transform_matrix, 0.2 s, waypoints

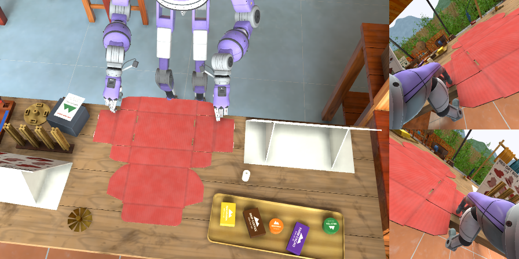R 483 -215 779, 17 -2 -99, 98 -9 17, 27, tips 16 18 106, 16 76 107, 6 43 74, -10 40 66. L 485 210 778, 17 1 -99, -98 -9 -17, 27, tips 16 -18 106, 16 -76 107, 6 -43 74, -10 -40 66. Base. Camera 1316 214 2142, -48 -6 -88, -10 100 -2
right matrix: 0.089 0.981 0.171 0.483 0.996 -0.087 -0.018 -0.215 -0.003 0.172 -0.985 0.779; gripper: 0.027; thumb: 0.016 0.018 0.106; index: 0.016 0.076 0.107; middle: 0.006 0.043 0.074; ring: -0.010 0.040 0.066
left matrix: 0.088 -0.982 0.168 0.485 -0.996 -0.087 0.013 0.210 0.002 -0.169 -0.986 0.778; gripper: 0.027; thumb: 0.016 -0.018 0.106; index: 0.016 -0.076 0.107; middle: 0.006 -0.043 0.074; ring: -0.010 -0.040 0.066
base: 0.000 0.000 0.000

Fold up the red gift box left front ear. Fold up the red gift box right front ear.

right matrix: 0.089 0.981 0.173 0.483 0.996 -0.087 -0.017 -0.205 -0.001 0.173 -0.985 0.779; thumb: 0.016 0.017 0.106; index: 0.016 0.076 0.108
left matrix: 0.088 -0.981 0.170 0.485 -0.996 -0.087 0.013 0.200 0.002 -0.171 -0.985 0.777; thumb: 0.016 -0.017 0.106; index: 0.016 -0.076 0.108
